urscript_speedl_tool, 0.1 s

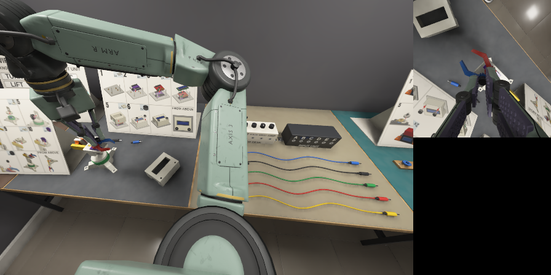R -316 288 265, -6 100 0, -77 -5 -63, 10. Base. Camera 479, 0 74 67, 100 0 0

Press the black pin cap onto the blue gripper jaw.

speedl(in_tool([-0.001, 0.002, -0.041, 0.20, 0.17, 0.00]), a=5)
rq_move(255)
set_base([0.000, 0.000, 0.00])
